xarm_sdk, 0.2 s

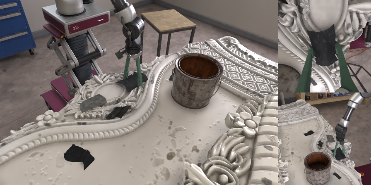R 587 -14 756, 0 -1 -100, -99 -10 0, 77. Camera 1153 -535 1370, -52 52 -67, 69 73 3
arm.set_servo_cartesian([587.1, -14.3, 755.6, -179.9, -0.4, -84.2])
arm.set_gripper_position(682)

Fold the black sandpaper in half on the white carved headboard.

arm.set_servo_cartesian([583.5, -14.1, 748.6, -180.1, -0.2, -84.3])
arm.set_gripper_position(649)
